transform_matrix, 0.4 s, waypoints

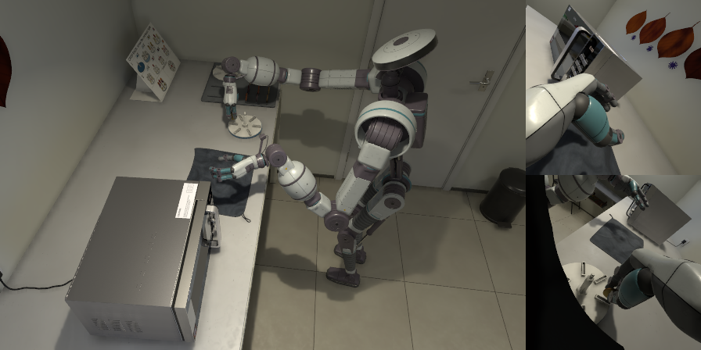R 791 29 86, -1 -1 -100, -25 97 -1, 0, tips 21 49 153, 34 67 155, 9 69 154. L 648 481 190, 97 0 -26, 0 -100 0, 56, tips 21 -20 153, 34 -96 154, 9 -96 154. Base. Camera 40 1543 1439, 24 -64 -73, -93 -37 2
right matrix: -0.968 -0.251 -0.007 0.791 -0.251 0.968 -0.009 0.029 0.009 -0.007 -1.000 0.086; gripper: 0.000; thumb: 0.021 0.049 0.153; index: 0.034 0.067 0.155; middle: 0.009 0.069 0.154
left matrix: 0.258 0.002 0.966 0.648 -0.001 -1.000 0.002 0.481 0.966 -0.002 -0.258 0.190; gripper: 0.056; thumb: 0.021 -0.020 0.153; index: 0.034 -0.096 0.154; middle: 0.009 -0.096 0.154
base: 0.000 0.000 0.000

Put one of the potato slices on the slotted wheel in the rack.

right matrix: -0.969 -0.247 0.002 0.791 -0.247 0.969 -0.001 0.028 -0.001 -0.001 -1.000 0.073; thumb: 0.022 0.062 0.149; index: 0.032 0.059 0.152; middle: 0.008 0.064 0.152
left matrix: 0.258 0.001 0.966 0.647 -0.002 -1.000 0.001 0.481 0.966 -0.002 -0.258 0.191; thumb: 0.022 -0.020 0.153; index: 0.034 -0.097 0.154
